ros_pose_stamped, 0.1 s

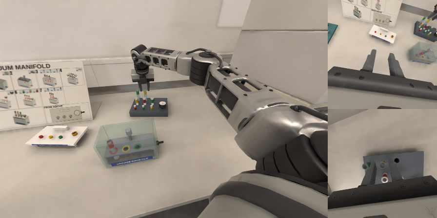R 656 -300 111, 30 -16 -94, -47 -88 0, 32. L 373 254 260, 71 -34 -62, -43 -90 0, 32. Base. Head -35 36. Camera 111 -51 394, 66 -47 -59, -58 -82 0
right_pose: {position: {x: 0.6562, y: -0.2998, z: 0.1112}, orientation: {x: 0.956, y: -0.237, z: 0.168, w: 0.040}}
right_gripper: {position: 0.0316}
left_pose: {position: {x: 0.3734, y: 0.2543, z: 0.2596}, orientation: {x: 0.877, y: -0.196, z: 0.427, w: 0.096}}
left_gripper: {position: 0.0320}
base: {forward: 0.0000, left: 0.0000, turn_left: 0.000}
head: {pan: -0.617, tilt: 0.631}

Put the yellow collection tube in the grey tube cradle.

right_pose: {position: {x: 0.6575, y: -0.3008, z: 0.1051}, orientation: {x: 0.956, y: -0.237, z: 0.168, w: 0.040}}
left_pose: {position: {x: 0.3735, y: 0.2540, z: 0.2597}, orientation: {x: 0.877, y: -0.197, z: 0.427, w: 0.096}}
